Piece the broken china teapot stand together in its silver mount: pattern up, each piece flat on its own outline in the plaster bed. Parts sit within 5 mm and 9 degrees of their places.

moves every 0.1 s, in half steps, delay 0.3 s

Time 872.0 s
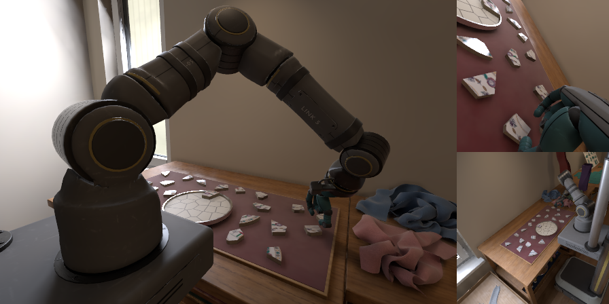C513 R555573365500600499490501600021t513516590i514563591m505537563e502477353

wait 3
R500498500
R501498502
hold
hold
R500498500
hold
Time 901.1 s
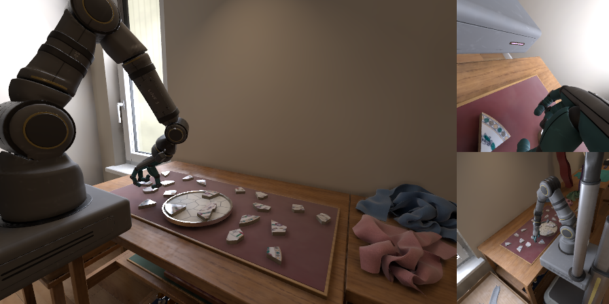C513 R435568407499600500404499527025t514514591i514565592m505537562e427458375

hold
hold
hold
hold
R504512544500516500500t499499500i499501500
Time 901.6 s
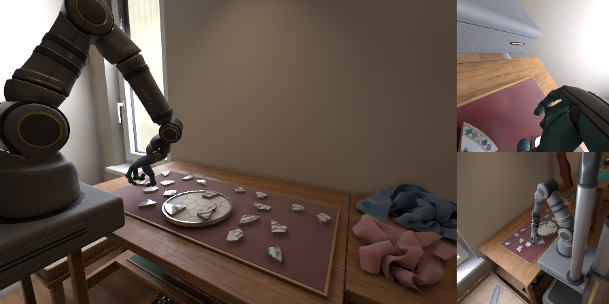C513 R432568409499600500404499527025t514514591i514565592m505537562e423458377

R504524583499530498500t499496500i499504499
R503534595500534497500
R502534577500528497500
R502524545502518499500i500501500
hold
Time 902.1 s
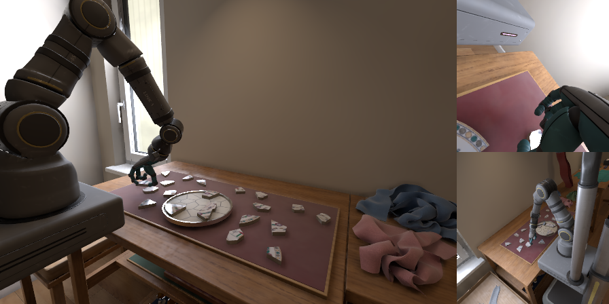C513 R432571417499600499407500537028t513511591i513567591m505537562e425461382

hold
hold
hold
R503508500
R503518500
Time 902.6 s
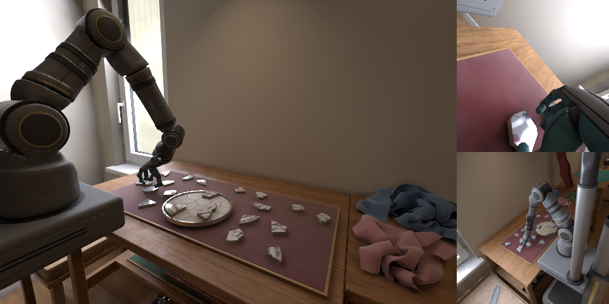C513 R433574425500600500411500546030t513510591i513569591m505537562e426463385

R503524500
R503522500t500502500i500498500
R503516500
R501510502
Ri500499500
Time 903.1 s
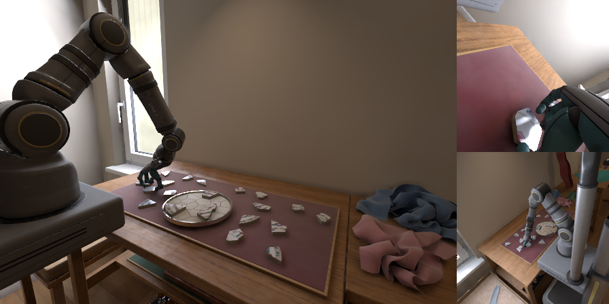C513 R433578425500600500411500546030t513510591i513569591m505537562e427465387

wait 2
Rt501505500i501495500
hold
Ri501495500
Rt500500499i500499499
Rt500503499i500496499m500500498
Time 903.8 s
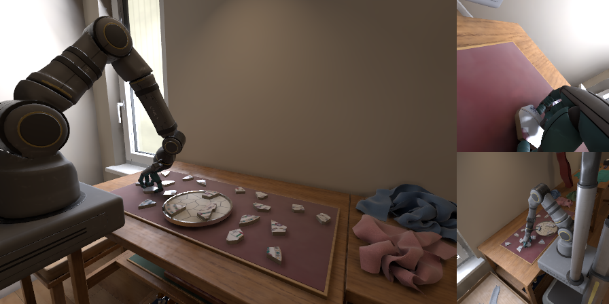C513 R433579425500600500411500546026t513513591i513566591m505537562e428466388

R502500499t500506499i500494498m500500497
R502496499
R502490499t501506499i501494499m500500497
R500482500t501506499
R500474500m500500497
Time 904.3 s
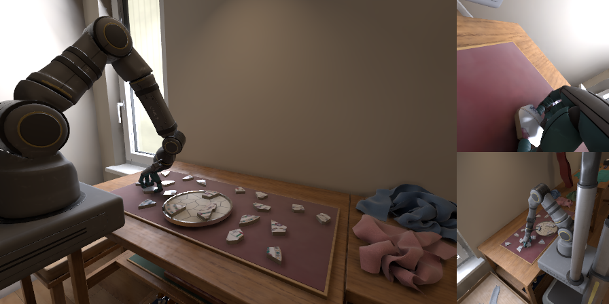C513 R433579425500600500411500546023t513514591i513564591m505537559e428466388

R500470500t500506499i501493498
R502472499
R502480499m500500498
hold
hold
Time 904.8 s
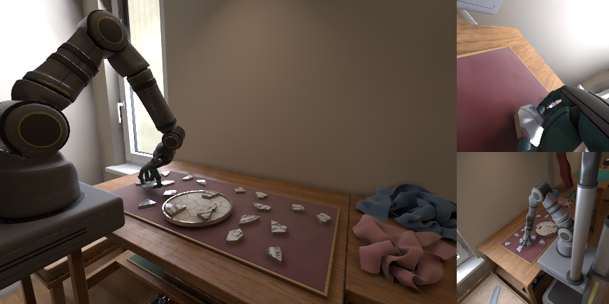C513 R433575425500600500411500546023t513515591i514564591m505537556e426464386

Rm500501498
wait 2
R524494488501516502500
R550488475502536503500
R583482454505562507500
R604482442507580507500e523486457
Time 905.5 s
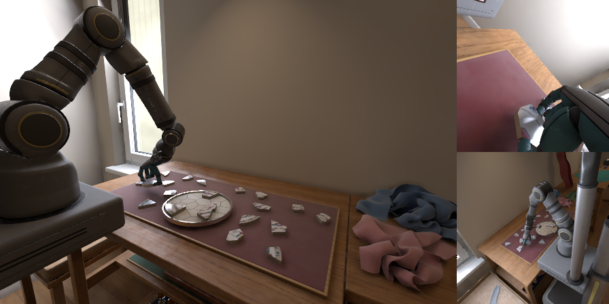C513 R433573425500600500411500546024t513514591i514564591m505538553e425462384

R616488436510590508500e529492461
R620496434512592506500
R622500434511592505500
R621500435511592502500
R610498441510586500500
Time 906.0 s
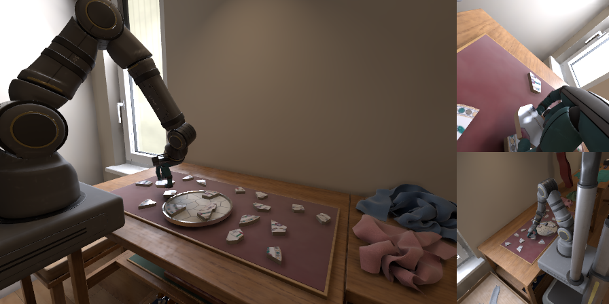C513 R450570416497600505441494581024t513514591i514564591m505538553e430460377

R594496446510576500500
R572502460509558499500
R552506473506540498500
R528508488502522499500
R512504496
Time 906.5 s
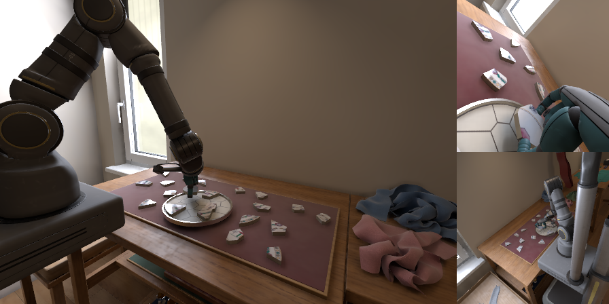C513 R476570402501599515505485599024t513514591i514563591m505538553e437460370

hold
hold
hold
hold
hold
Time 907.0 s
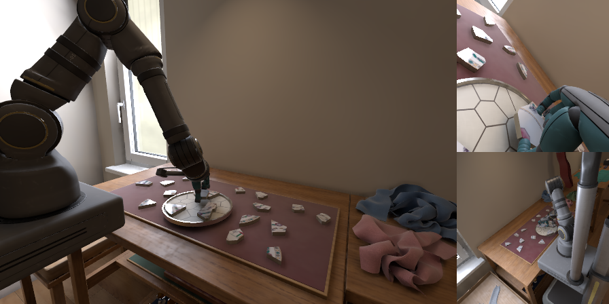C513 R482571399504598517523483596024t513514591i514563591m505538553e439461369

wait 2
R503502500503500500500
R504506499
R503514498
R503522498
R504520499503502500500
R506514501504502499500t500505499i500495499
R503504500t500502500i500498500
R500498500t500499500i500501500
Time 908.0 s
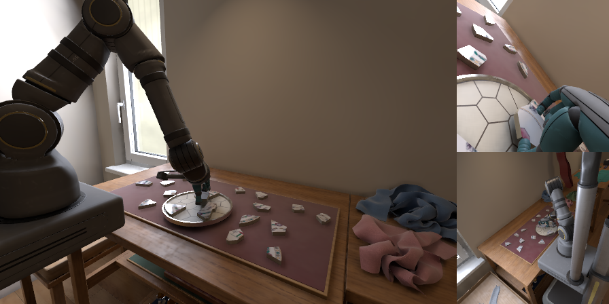C513 R483573399504598518523481596024t513514591i514563591m505538553e441463370

hold
Rt499498500i500502500
Rt498498500i500502500
Rt498496501i499504500
Rt500497500m500499503
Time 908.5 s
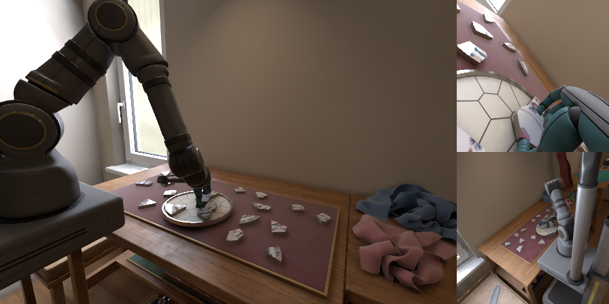C513 R483574399505598520524479595025t513513591i513565591m505538553e443465371

Rm500500505
R501488502t501500499i500501500m500500505
R502468499m500500505
R502462499m500499504
R500472500m500499504
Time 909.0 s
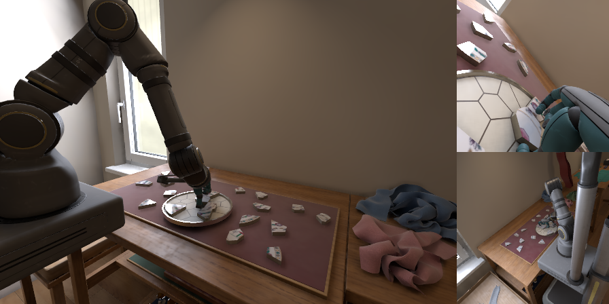C513 R483574399505598520524480595031t512509591i513569591m505537555e443464371

hold
hold
R500500500
hold
hold
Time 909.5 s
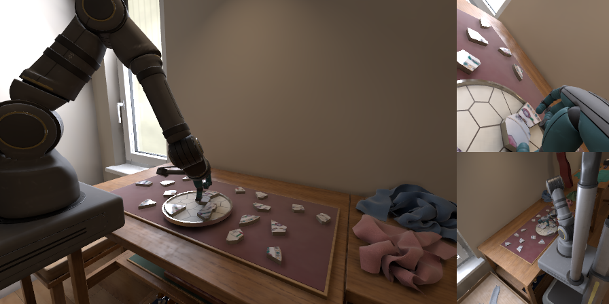C513 R483569399505598520524480595030t512510591i513569591m505537562e439461368

R526496523498514501500t500502500i500498500
R553492548494530502500t501505500i501495500
R581494578491550504500
R594500593489566505500t500502500i500499500
R595504595487574506500t500503499i500497499m500500499
R587508586487578506500t500501500i500499500m499500500
R571510570489578508500i500497500m500500499
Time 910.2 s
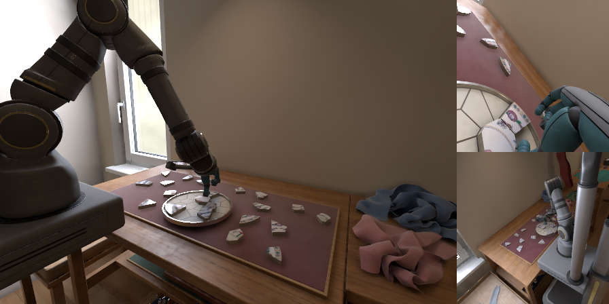C513 R493568407506599515543484589024t513514591i514565592m505537562e438462373

R556514559491578509500i500499500m500500501
R539514541492572510500i500498500m501500500
R525516529494564509500i500501500m500500501
R516514516497548507500i500501500
R509514509498534504500
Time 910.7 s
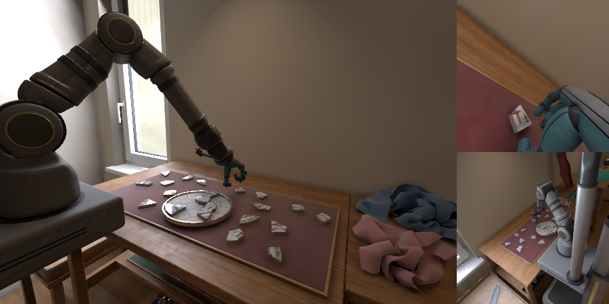C513 R510571423504600503586495551022t513515591i514563591m505536562e438469384

hold
R500504500498508501500
R500500500
hold
hold
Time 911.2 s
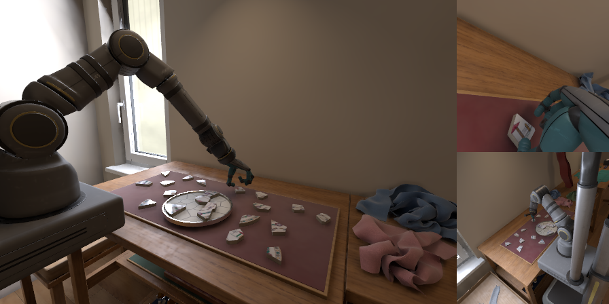C513 R512574426500600500597500524022t513515591i514564591m505537563e438473389

hold
hold
R502500499
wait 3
R499510498
R499520498500502500500
R499526498
R500524500t501502500i500498500
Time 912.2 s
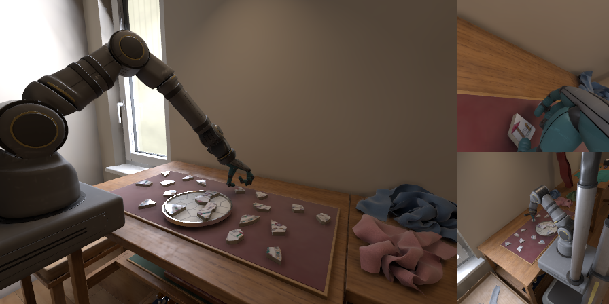C513 R512574426500600500597500523022t513515591i514564591m505537563e438473389

R500516500m500500499
R500510500
Rt500502500i500499500
Rt500504499i500496499m500500498
Rt500500499i500499500m500500501
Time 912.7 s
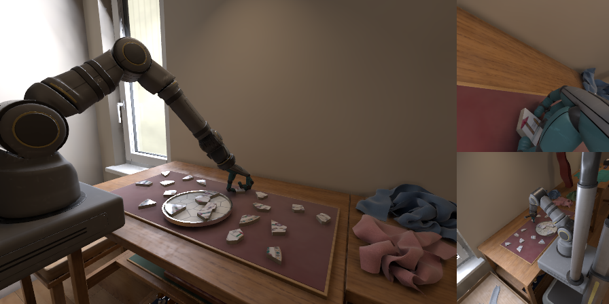C513 R512579426500600500597501522020t514517591i514562591m505537562e438476392

Rt500502499i500497499m500500499
Rt500504499i500495499m500500498
R500498500
R502492499m500500497
R502484499t501504499i501496499m500500497
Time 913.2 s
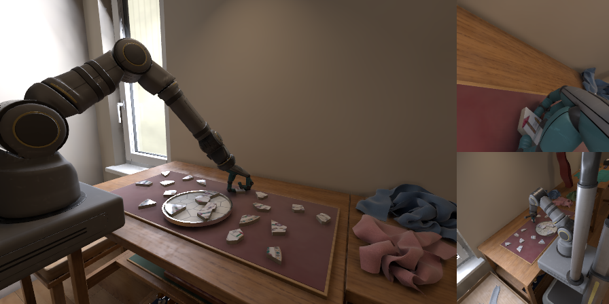C513 R512579426500600500597500522016t514519590i514559591m505537561e438477392

R502474499i501495499
R500470500t501505499m500500497
R498472501t500505499
R500480500m500500498
R500488500i500495498m500500498
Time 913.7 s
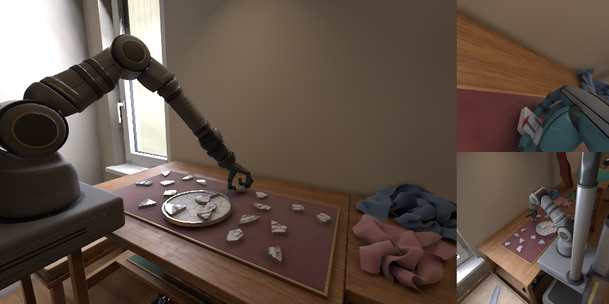C513 R512576426500600500597500522015t514520590i514559591m505537557e438475391

Rt500506498
R500498500i501494498m500501498
hold
hold
R486488483500514497500
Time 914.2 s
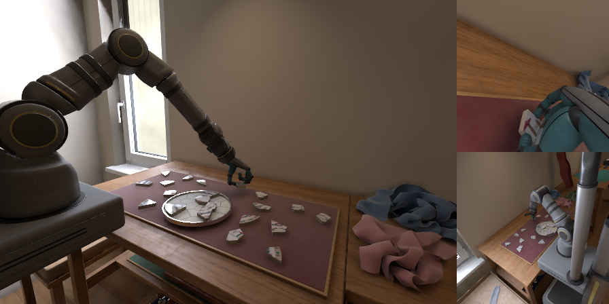C513 R512573426500600500597500522015t514520590i514559591m505537554e438472388

R469476463499530496500i501493498
R449476441500548493500e409480534
R437486424499558491500t501506498e404486533
R430492417498558490500
R427496412495552489500
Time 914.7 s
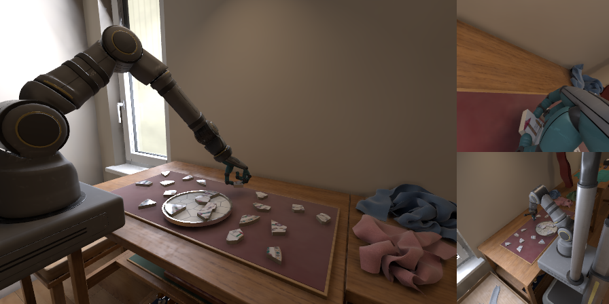C513 R509571422501600500599499512015t514520590i514559592m505538553e434471390

R424498412495544489500
R423500410495536489500
R429500416494526492500e421500506
R438500426495516493500e429504503
R454504444495510496500
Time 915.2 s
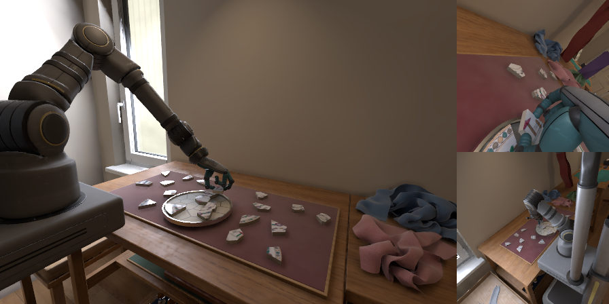C513 R493569403508600497596491473015t515520590i514558592m505538553e413468395

R468508461495506496500
R482508478
hold
R499500496500500500500
R502500499
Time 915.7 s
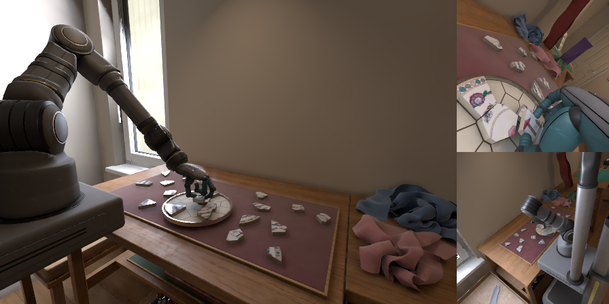C513 R481570390513599492592485464015t515520590i514558592m505538553e398469397

hold
R500502500
R500514500498498501500
R499526498
R504524502
R508514504
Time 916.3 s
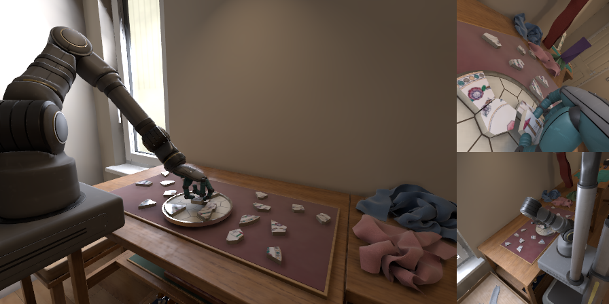C513 R481571389513599492592485464015t515520590i514558592m505538553e398470397

R509506506498500497500
R505504504498498494500t500505499i501495498
R502502503498498494500t500502500i500498500
R502500503t500499500i500501500
R501498502i500502500
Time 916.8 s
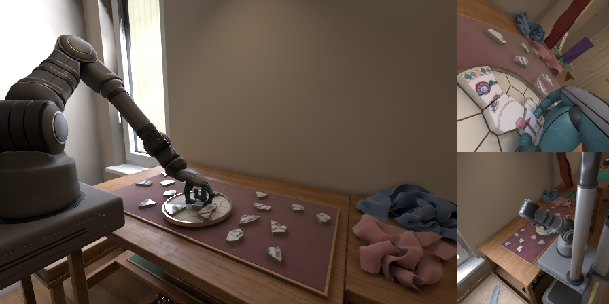C513 R482574390513599491592484464015t515520591i514558592m505538553e397475401

Rt500498500i500502500
Rt500497500i500503500
Rt499496500i499504500
Rm500499504
R503496500t499499500m500498506
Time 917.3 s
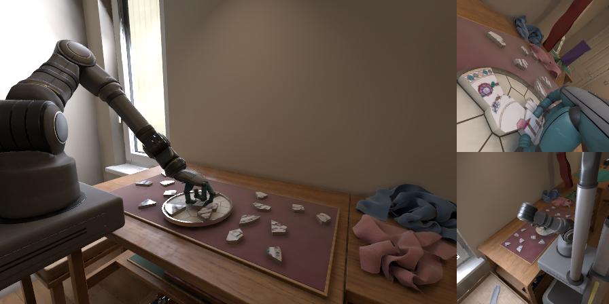C513 R482574390516598490592482465018t515518591i514560592m505538553e396476402

R501480502m500499506
R503466498500502500500t500498500i500501500m500500505
R514466478501510502500m500501504
R531480457503520505500t500499500
R551494433507534510500e583476483
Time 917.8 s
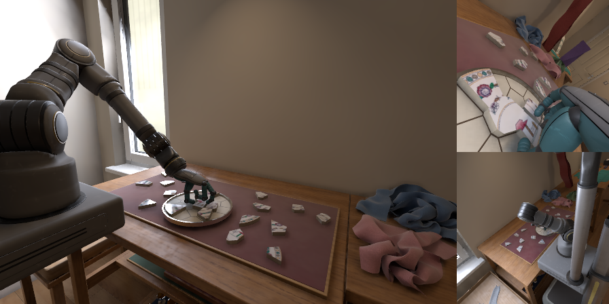C513 R482573390516598490592482465022t513515591i513564592m505536558e396474401

R566504417508542511500m500500501
R574510407511548512500
R577514405512550511500
R572512411511546509500e618494445
R565510418510540508500e601496439
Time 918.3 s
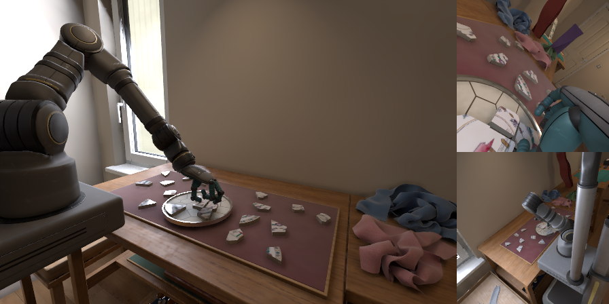C513 R489569380509599491585488449025t514513591i513565592m505537562e409467396

R550514436509530506500e580502447
R534518454507522503500e560508463
R518516477506512501500
R508508490
hold
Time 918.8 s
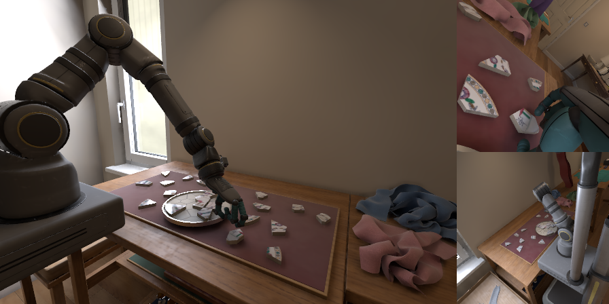C513 R504573360500600499563499422024t514513591i513565592m505537562e436467383

hold
hold
R500510500
R500520500
R500526500
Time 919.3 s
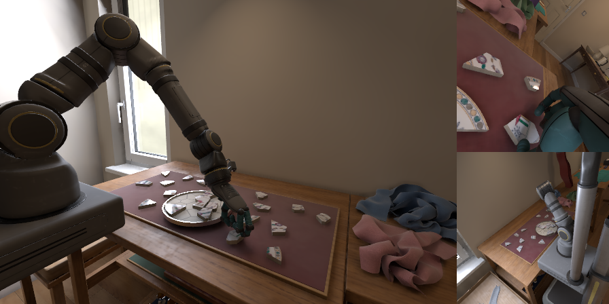C513 R506574358500600501560500420024t514513591i513565592m505537562e438467382

R500524500t500502500i500498500
R500518500i500497499
R500510500i500498500
R500504500t500502499i500498499
Rt500501500i500501500
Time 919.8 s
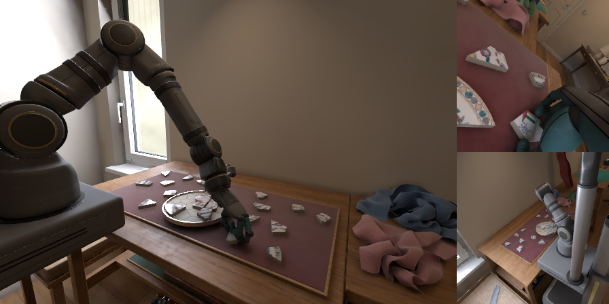C513 R506579358500600500560500420023t514515591i513563592m505537562e440471384

Ri500501500
Rt500501500i500498500
Rt501505500i501496501
hold
Rt500501500i500499500
Rt500502499i500497499m500500499
Rt500505498i501494497m500500497
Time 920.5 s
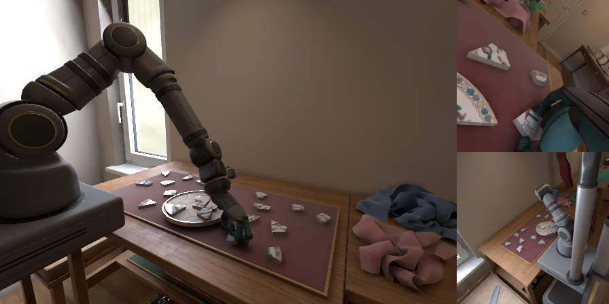C513 R506580358500600501560500420020t514517591i514561591m505537562e440471385

Rt500506498i501494498
R500494500t500507498i501494498m500500497
R500486500m500500497
R501478502
R502472503m500500497
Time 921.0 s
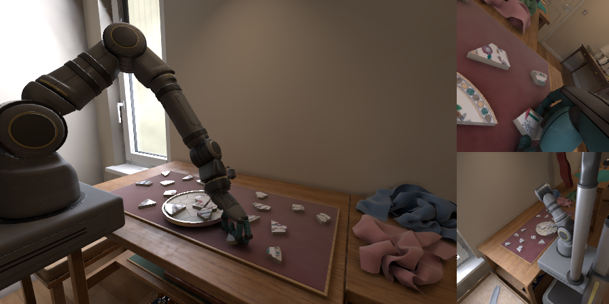C513 R506580358500600501560500420018t514518590i514561591m505537560e440471385

R501472502
R502476499
R502484499t501506499m500500498
hold
hold
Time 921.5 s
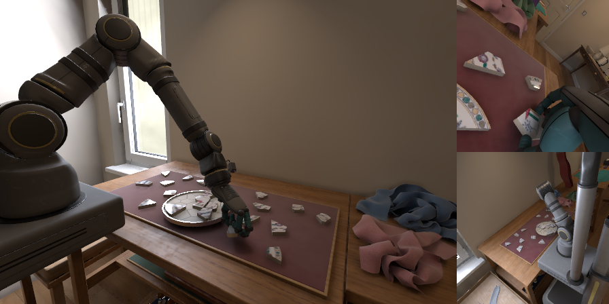C513 R506574358500600501560500420017t514519590i514561591m505537556e438467381

Rm500501498
hold
R498498504
R483488517497498500500
R466478536495494496500e457484515
R447478561493490493500e435482526
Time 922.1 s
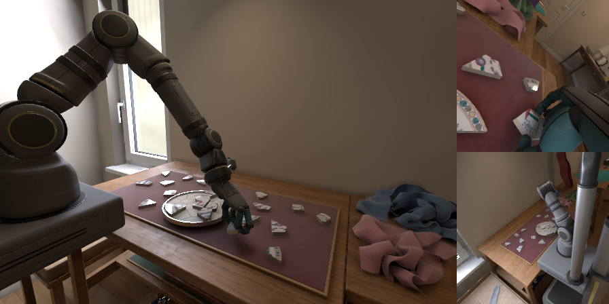C513 R506573358500600501560500420018t514518591i514561591m505538553e437466381

R431486580491486491500e427486532
R423494588491486491500e427492532
R421498589491484491500e429496528
R420500588491484491500e433498523
R418500589491484491500e437498517
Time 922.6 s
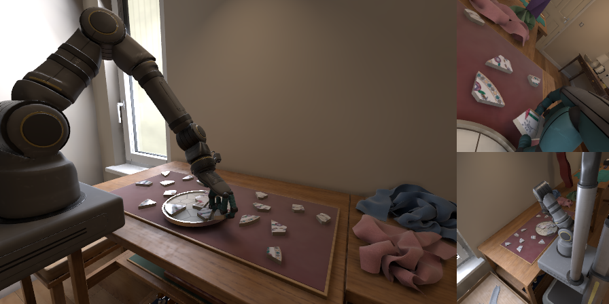C513 R494570372505600496566493425018t514518591i514561591m505538552e424463386

R422500581491486491500e444500515
R433500571493488493500e455504512
R448504555494492495500
R466506538498494497500
R482506520499496498500
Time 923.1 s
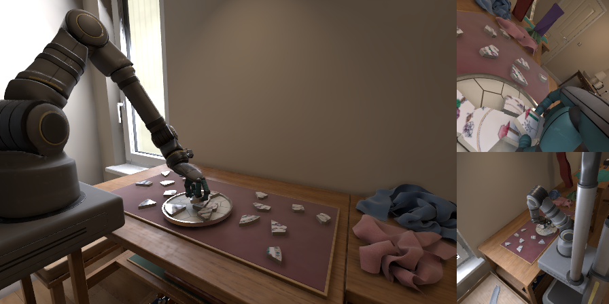C513 R477570390513599490573484434018t514518591i514561591m505538552e411463390

R493504507
hold
hold
hold
R500514500
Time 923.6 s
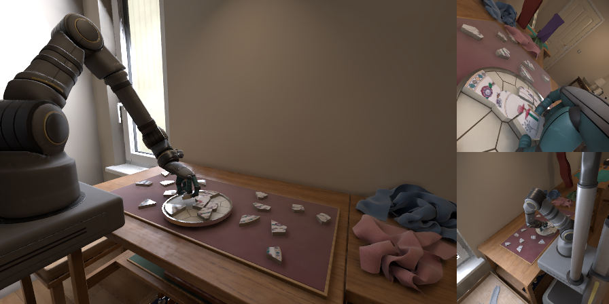C513 R473571395515598489575481436018t514518591i514561591m505538552e408464392

R502526499
R507526493
R511514485
R512504486
R510500490t500504499i500495499
R507498495t500501500i500498500
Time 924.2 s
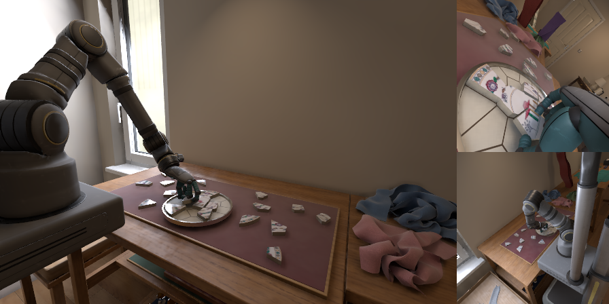C513 R473574394515598489575481436018t514518591i514561591m505538552e408466394

Rt500499500i500501500
R500498497t500499500i500502500
R502498499t500498500i500502500
Rt500497500i500502500
Rt500497500i500503500
